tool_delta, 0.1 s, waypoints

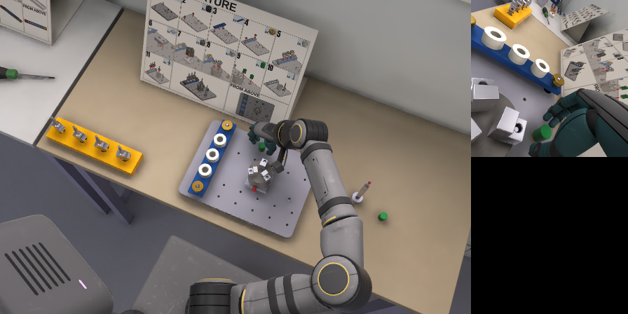R 73 1082 468, -2 100 -6, -70 3 71, 34, tips 12 16 105, 17 63 106, 4 62 105. Base. Camera 1126, 1 93 38, 100 -1 0

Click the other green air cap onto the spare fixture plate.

R501500483500500500500t500500500i500501500m500500500 B500500500
